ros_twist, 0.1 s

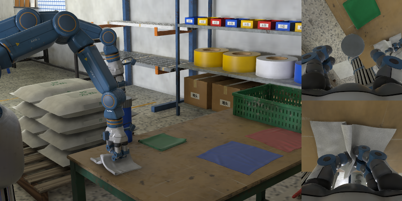R 452 -310 38, 0 0 -100, -4 -100 0, 0, tips 0 -11 111, 15 10 113, -15 10 113. L 614 -121 243, 18 -9 -98, -46 -89 0, 79, tips 0 52 116, 15 -50 117, -15 -50 118. Camera -348 -1528 633, 60 76 -26, 78 -63 -2

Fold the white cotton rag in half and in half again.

right_twist: {linear: {x: 0.001, y: 0.001, z: 0.048}, angular: {x: 0.00, y: 0.00, z: 0.00}}
right_gripper: {position: 0.000}
right_thumb: {thumb_x: 0.000, thumb_y: 0.000, thumb_z: 0.000}
right_index: {index_x: 0.000, index_y: 0.000, index_z: 0.000}
right_middle: {middle_x: 0.000, middle_y: 0.000, middle_z: 0.000}
left_twist: {linear: {x: 0.000, y: 0.000, z: 0.000}, angular: {x: 0.00, y: 0.00, z: 0.00}}
left_gripper: {position: 0.079}
left_thumb: {thumb_x: 0.000, thumb_y: 0.000, thumb_z: 0.000}
left_index: {index_x: 0.000, index_y: 0.000, index_z: 0.000}
left_middle: {middle_x: 0.000, middle_y: 0.000, middle_z: 0.000}
